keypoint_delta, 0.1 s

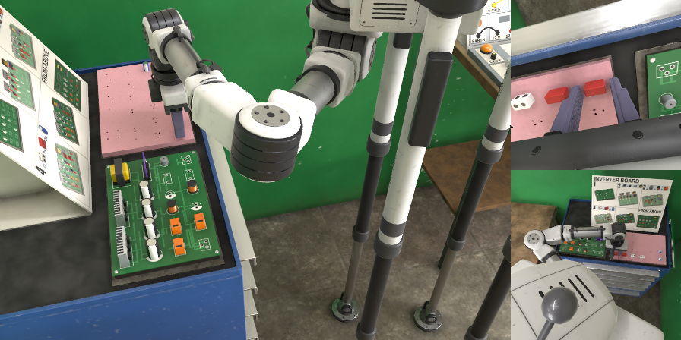R -174 736 895, 0 100 0, 23 0 -97, 36. Base. Camera 1732, -1 70 72, 100 2 0

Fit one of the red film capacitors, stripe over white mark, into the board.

R500506499499500499499500499 B500500500
